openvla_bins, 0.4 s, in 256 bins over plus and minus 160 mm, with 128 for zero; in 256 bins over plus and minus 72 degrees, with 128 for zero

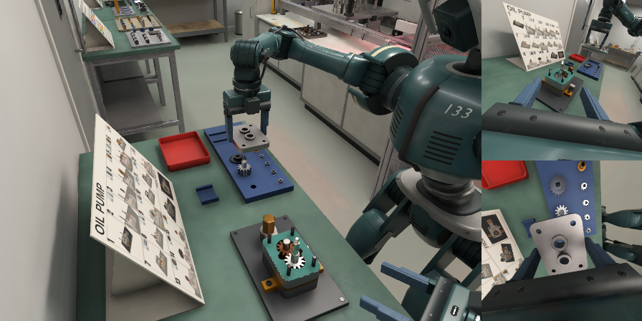R 17 -71 874, 1 83 56, 93 -21 29, 84. L 231 210 553, -74 -25 62, 66 -44 61, 75. Base. Camera 631, -2 -82 -57

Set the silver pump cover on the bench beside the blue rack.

104 86 208 129 129 128 170 128 128 128 128 128 128 174 128 128 128
